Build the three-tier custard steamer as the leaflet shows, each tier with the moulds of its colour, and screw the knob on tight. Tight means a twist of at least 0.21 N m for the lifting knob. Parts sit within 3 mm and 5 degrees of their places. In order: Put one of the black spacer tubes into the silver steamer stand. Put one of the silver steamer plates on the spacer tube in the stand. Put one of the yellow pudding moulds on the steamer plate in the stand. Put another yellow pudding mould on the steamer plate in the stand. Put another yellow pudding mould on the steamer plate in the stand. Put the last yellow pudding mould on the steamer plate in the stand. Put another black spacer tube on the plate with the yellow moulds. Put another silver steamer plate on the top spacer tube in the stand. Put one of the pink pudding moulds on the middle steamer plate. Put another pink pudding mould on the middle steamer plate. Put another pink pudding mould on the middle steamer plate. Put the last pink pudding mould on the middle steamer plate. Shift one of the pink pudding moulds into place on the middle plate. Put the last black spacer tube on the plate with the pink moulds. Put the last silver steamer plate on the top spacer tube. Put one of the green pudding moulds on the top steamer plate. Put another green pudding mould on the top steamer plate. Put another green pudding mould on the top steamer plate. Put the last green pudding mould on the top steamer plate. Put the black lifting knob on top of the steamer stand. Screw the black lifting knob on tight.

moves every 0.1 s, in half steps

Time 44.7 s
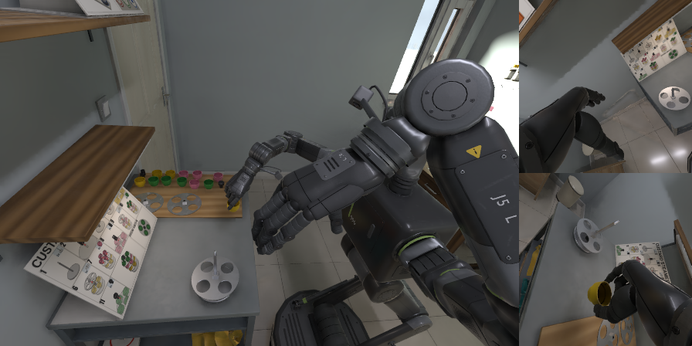C534 R488654423468594514460500408028t515517624i515576626m506544563r489542556l478542551e550624508 L520563310500600500599500516096t515512623i521394624m504394625r487393622l472396602e585567274

R511466387
R512470389
R514472388
R514472388
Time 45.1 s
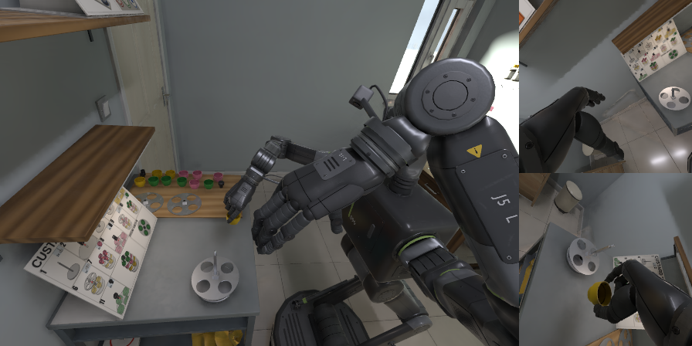C534 R490649401469594514460500408028t515517624i515576626m506544563r489542556l478542551e534624492 L520563310500600500599500516096t515512623i521394624m504394625r487393622l472396602e585567274

R514470388
R512472389
R512476389e452478397
R512488389e460480395
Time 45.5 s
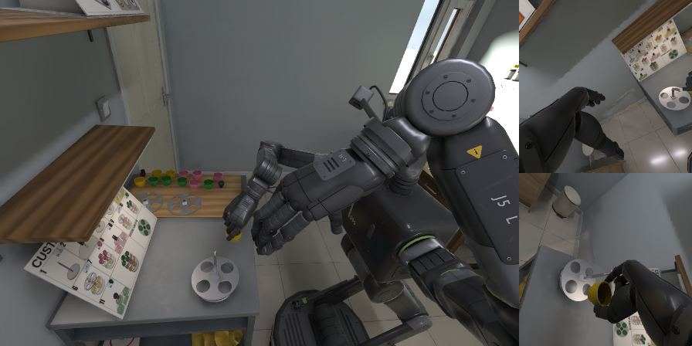C534 R492644378469594514460500408028t515517624i515576626m506544563r489542556l478542551e522621471 L520563310500600500599500516096t515512623i521394624m504394625r487393622l472396602e585567274

R506510394e470494401
R500542406
R491572427
R487592453
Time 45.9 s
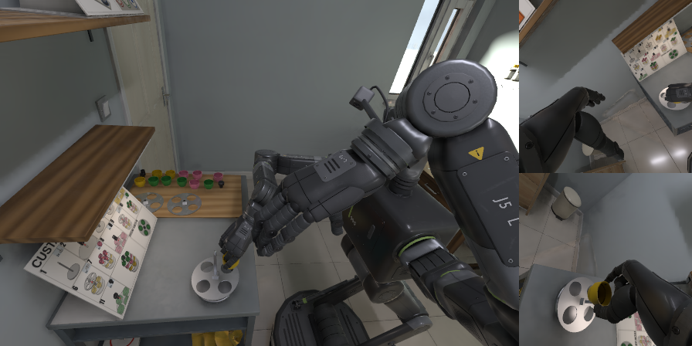C534 R491654360469594514460501408028t515517624i515576626m506544563r489542556l478542551e517623454 L520563310500600500599500516096t515512623i521394624m504394625r487393622l472396602e585567274

R484600474
R486592486
R488572492
R493546495
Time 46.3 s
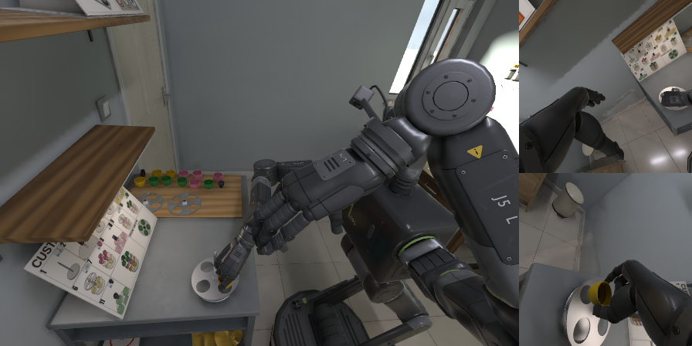C534 R489670357469594514460500408028t515517624i515576626m506544563r489542556l478542551e518633450 L520563310500600500599500516096t515512623i521394624m504394625r487393622l472396602e585567274

R496522498
hold
hold
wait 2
R503498503
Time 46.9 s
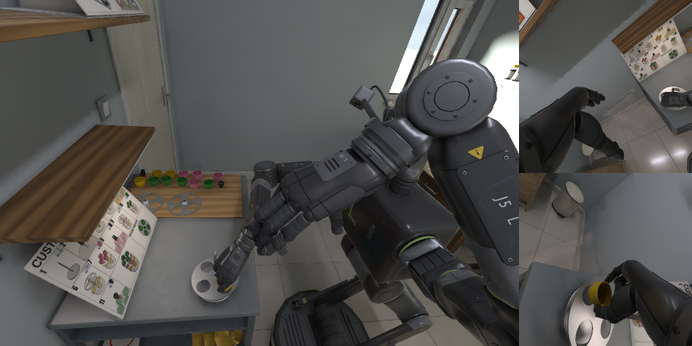C534 R488673356468594514460500408028t515517624i515576626m506544563r489542556l478542551e518635450 L520563310500600500599500516096t515512623i521394624m504394625r487393622l472396602e585567274

R502498506
R504498507e499492506
hold
hold
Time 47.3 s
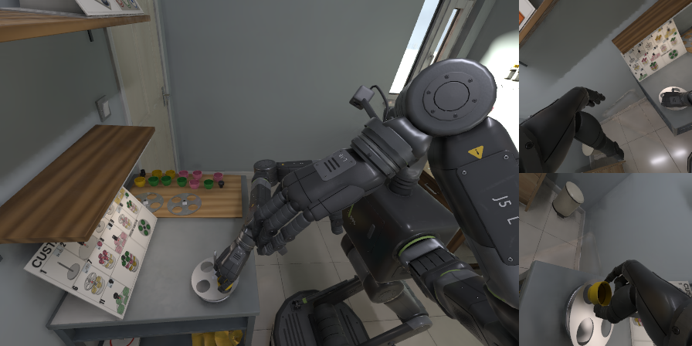C534 R488673357468594514460500408028t515517624i515576626m506544563r489542556l478542551e518634451 L520563310500600500599500516096t515512623i521394624m504394625r487393622l472396602e585567274

hold
R498506501
R498514501
R500524503
R500528503
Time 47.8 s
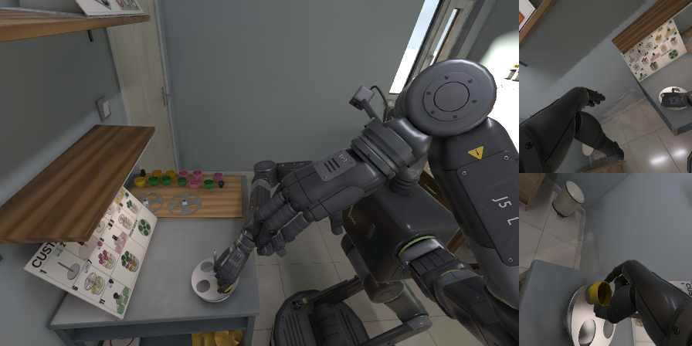C534 R488676357468594514460500408028t515517624i515576626m506544563r489542556l478542551e519635451 L520563310500600500599500516096t515512623i521394624m504394625r487393622l472396602e585567274

R500524503
R500514503t501508499i501492499r500501500
R503506503t500503500i500497500
Rt500499500i500501500r500499500
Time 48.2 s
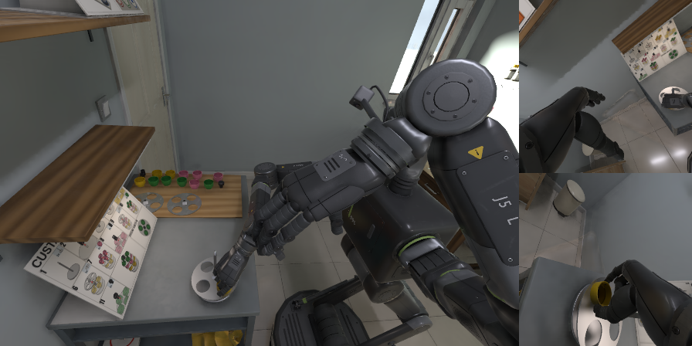C534 R488679357468594514460500408028t515517624i515576626m506544563r490543556l478542551e519637451 L520563310500600500599500516096t515512623i521394624m504394625r487393622l472396602e585567274

Rt500499500i500501500r500499500
Rt500498500i500502500
Rt500498500i500502500
R501498502t500494500i500506500m500500502r500500501l500499501
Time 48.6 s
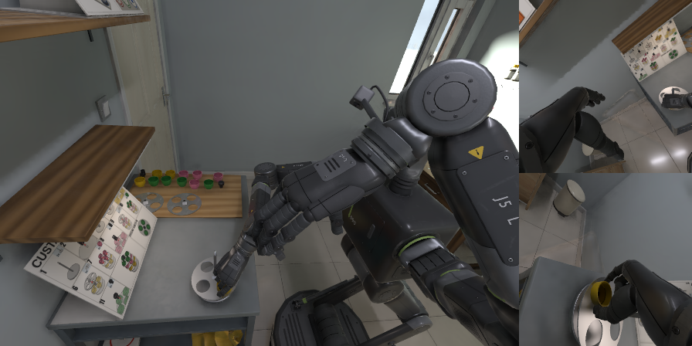C534 R488680357468594514460500408032t515515624i515579626m506544563r490542556l478542551e519638451 L520563310500600500599500516096t515512623i521394624m504394625r487393622l472396602e585567274

Ri500506500m500499506r500498503l500500503
Rm500498507r500499506l500499504
Rt500498500m500499507l501497504
Rm500500505r500500503l501498505
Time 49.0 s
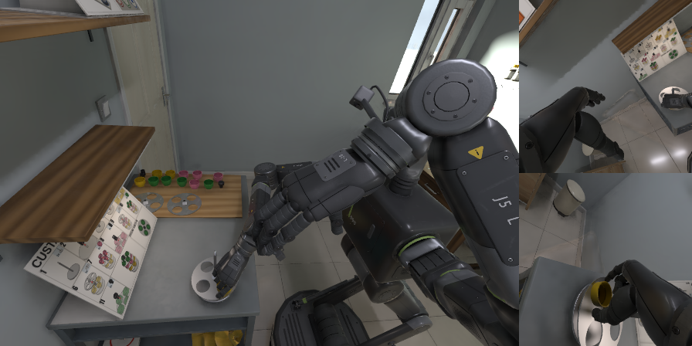C534 R488680357468594514460500408038t515510624i515584626m506543569r490540560l478541554e519638451 L520563310500600500599500516096t515512623i521394624m504394625r487393622l472396602e585567274

Rm500501504r500500502
Rr500500502
Rr500500502l500500502
Rr500500502
Rr500500502
R506490501
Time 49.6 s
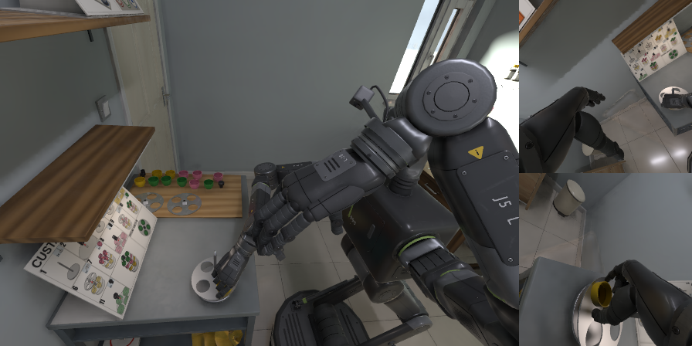C534 R488680357468594514460500408040t515509624i515585626m506544574r490540565l478539560e519638451 L520563310500600500599500516096t515512623i521394624m504394625r487393622l472396602e585567274

R512478498l501500500
R524458507500502500500
R536442522499506498500
R539442553497508500500
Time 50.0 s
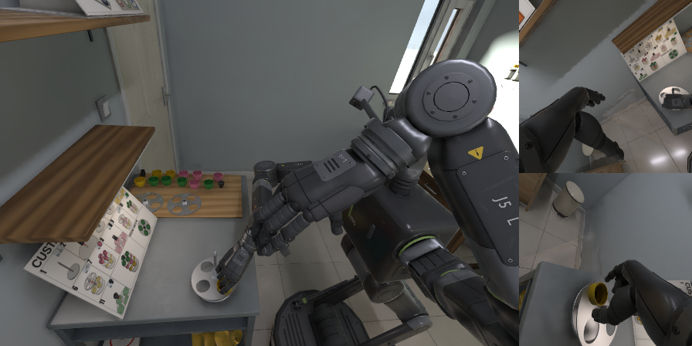C534 R492673358469594514459500409040t515509624i515585626m506544574r490540566l479539560e519635452 L520563310500600500599500516096t515512623i521394624m504394625r487393622l472396602e585567274

R531460588496510498500
R522482614497514497500e524490602
R518490622497516497500e534490610
R517492621497516497500
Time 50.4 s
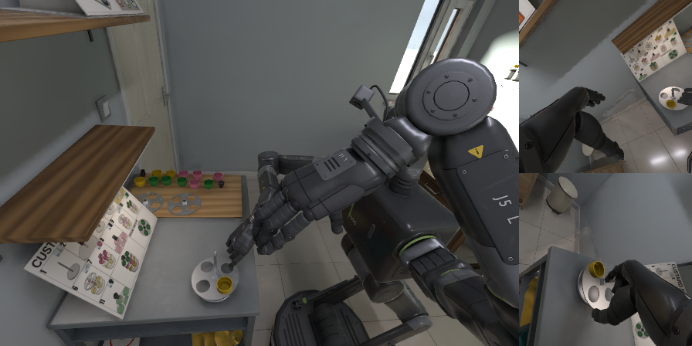C534 R497667375470594514452498412040t515509624i515585626m506544574r490540566l479539560e523632471 L520563310500600500599500516096t515512623i521394624m504394625r487393622l472396602e585567274

R518494620496516495500
R518492620496518495500
R518494620496518495500
R518492620496518495500
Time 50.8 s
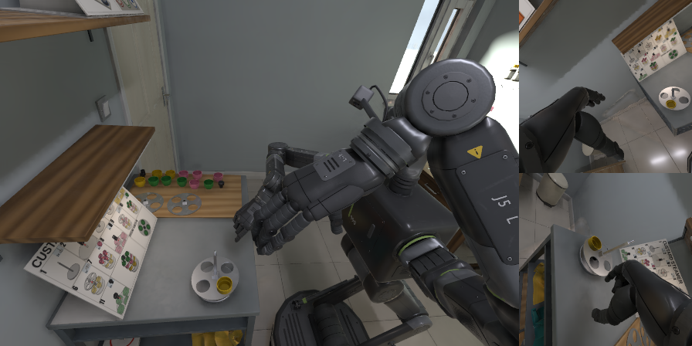C534 R500666399474596514442496418040t515509624i515585626m506544574r490540566l479539560e535631492 L520563310500600500599500516096t515512623i521394624m504394625r487393622l472396602e585567274

R517492621495518497500
R518492620495520497500
R517492618496520495500
R517492618496520495500
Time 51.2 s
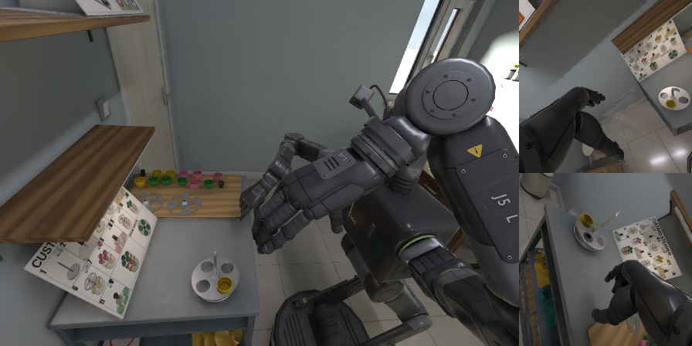C534 R504665426479597514431495428040t515509624i515585626m506544574r490540566l479539560e555626511 L520563311500600500599500516096t515512623i521394624m504394625r487393622l472396602e585567274

R517494618496522495500
R517494618495522497500
R516494617495522497500
R513494619495522497500
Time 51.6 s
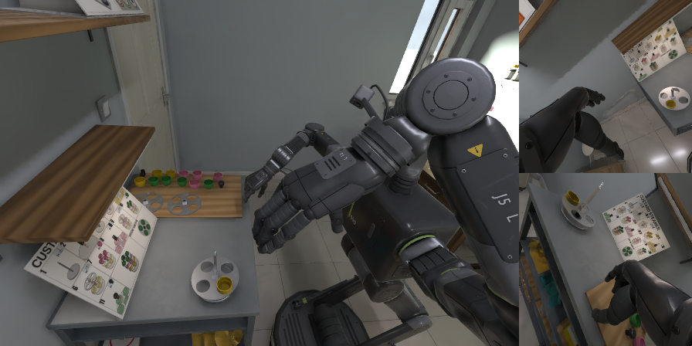C534 R507664450483598513421494439040t515509624i515585626m506544574r490540566l479539560e580616522 L520562311500600500599500516096t515512623i521394624m504394625r487393622l472396602e585567274

R512494618495522494500e608462515
R509496617495520494500
R506496617495520497500
R506500620495522497500
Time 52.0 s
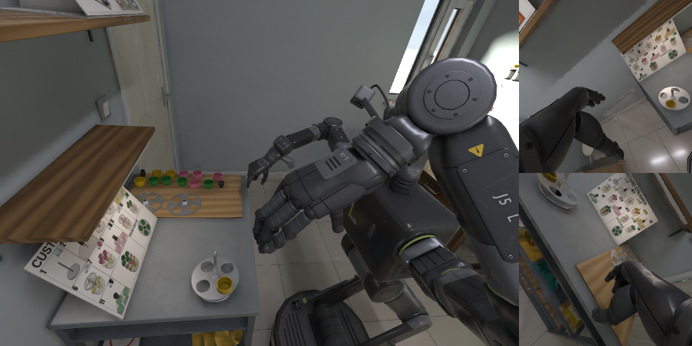C534 R509663473488599511413495452040t515509624i515585626m506544574r490540566l479539560e600609524 L520562311500600500599500516096t515512623i521394624m504394625r487393622l472396602e585567274

R506500620495522497500
R503500617495522497500
R503500617496520495500e535494495
R504502618496520495500e527502496
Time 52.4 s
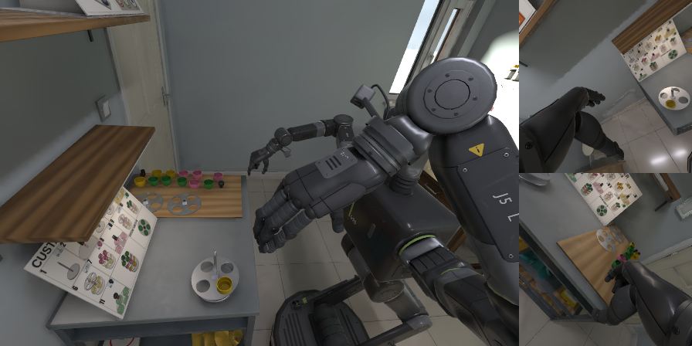C534 R510663495491599508407495464040t515509624i515585626m506544574r490540566l479539560e611605522 L520562311500600500599500516096t515512623i521394624m504394625r487393622l472396602e585567274

R503500620495520497500
R503502617495520497500
R502500618496520495500
R503500617496518495500
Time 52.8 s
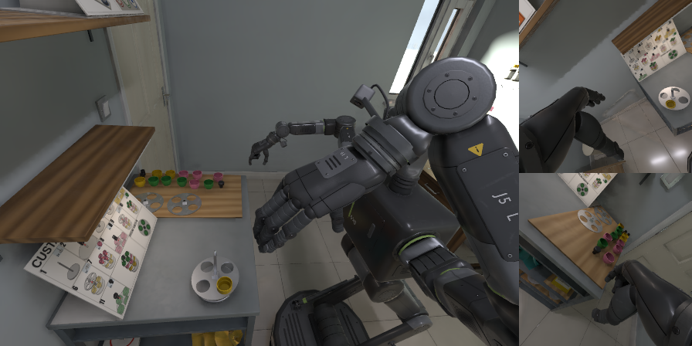C534 R512664522495600505402497479040t515509624i515585626m506544574r490540566l479539560e613606522 L520562311500600500599500516096t515512623i521394624m504394625r487393622l472396602e585567274

R503500617497518497500
R503502617497516497500
R504500618497516497500
R503500617497516497500
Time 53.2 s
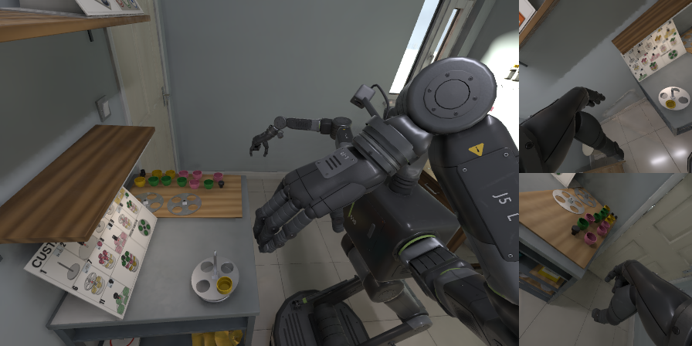C534 R512665543498600503401498489040t515509624i515585626m506544574r490540566l479539560e609608523 L520562311500600500599500516096t515512623i521394624m504394625r487393622l472396602e585567274

R503500617497516497500
R502500612499514498500
R503500601499510498500
R504502577499508498500
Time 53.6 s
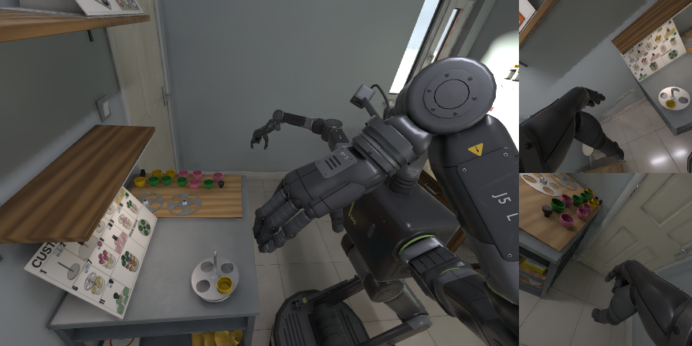C534 R513665569500600500400500500040t515509624i515585626m506544574r490540566l479539560e598612524 L520562311500600500599500516096t515512623i521394624m504394625r487393622l472396602e585567274

R503502547
R503500523
R502498506503500500500
hold
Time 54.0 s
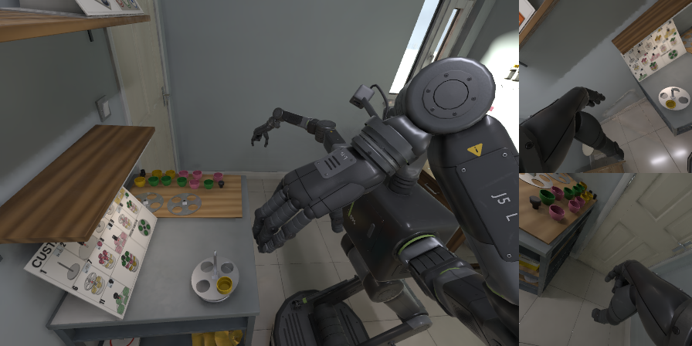C534 R514666575500600499400500501040t515509624i515585626m506544574r490540566l479539560e592614524 L520562311500600500599500516096t515512623i521394624m504394625r487393622l472396602e586567274

hold
hold
hold
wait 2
R496496495
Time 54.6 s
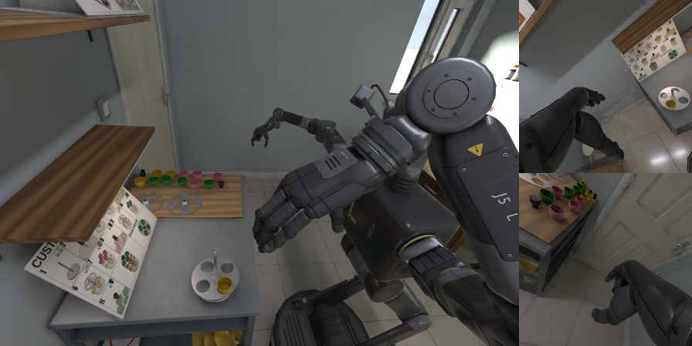C534 R514666575500600500400500501040t515509624i515585626m506544574r490540566l479539560e593614524 L520562311500600500599500516096t515512623i521394624m504394625r487393622l472396602e585567274

hold
hold
R500498497
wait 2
B499497505
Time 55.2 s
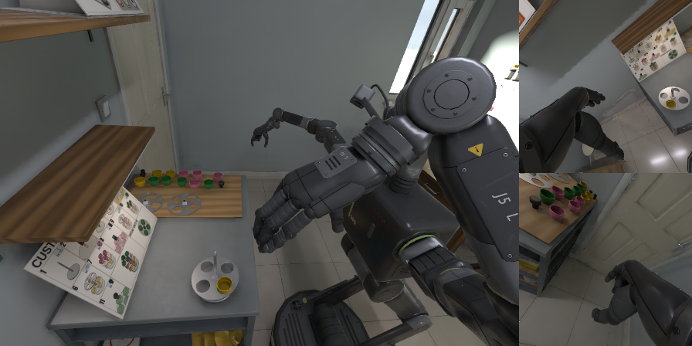C534 R513666575500600500400500501040t515509624i515585626m506544574r490540566l479539560e593614524 L520562311500600500599500516096t515512623i521394624m504394625r487393622l472396602e585567274

B499491515
B498484527
B497477538
B496470548
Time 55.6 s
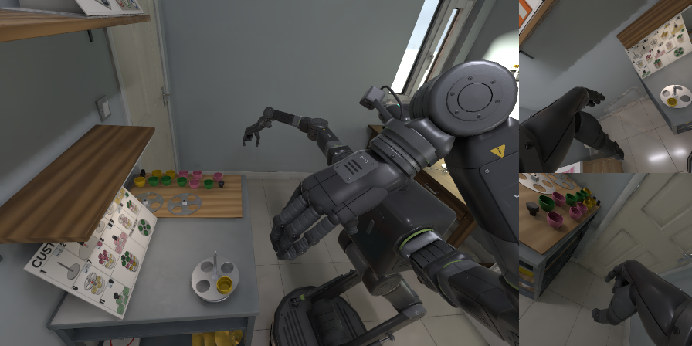C534 R501665573500600500400500494040t515509624i515585626m506544574r490540566l479539560e583614528 L526563310500600500597500523096t515512623i521394624m504394625r487393622l472396602e593567278

B495465557
B495460565
B495455573
B496452577
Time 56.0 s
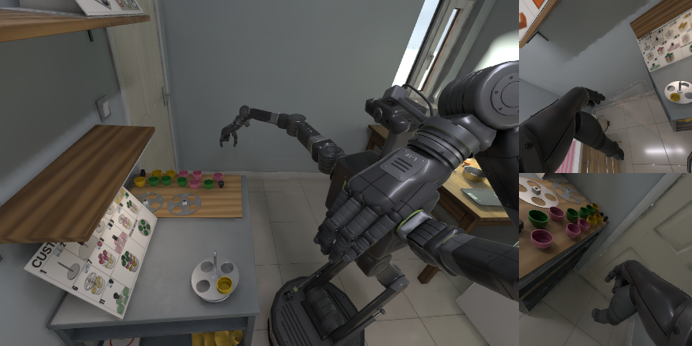C534 R467665566500600500403500476040t515509624i515585626m506544574r490540566l479539560e556614536 L541562312500600500591500541096t515512623i521394624m504394625r487393622l472396602e612567293

B495451579
B495450583
B495450583
B496451581
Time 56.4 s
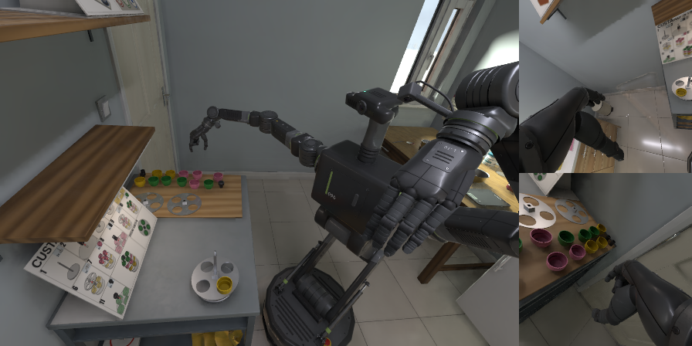C534 R423666544500600500413500451040t515509624i515585626m506544574r490540566l479539560e521614539 L560562319500600500578500563096t515512623i521394624m504394625r487393622l472396602e633567316

B495453576
B495456571
B495461563
B496466556
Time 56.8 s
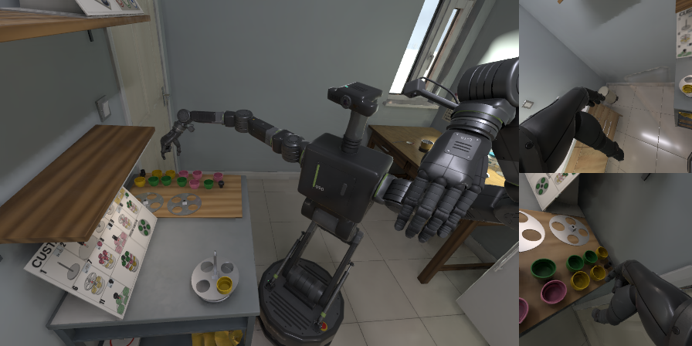C534 R394666521500600500424500435040t515509624i515585626m506544574r490540566l479539560e490614536 L573562327500600500564500577096t515512623i521394624m504394625r487393622l472396602e645567339

B497472547
B497478536
B498485524
B499492513
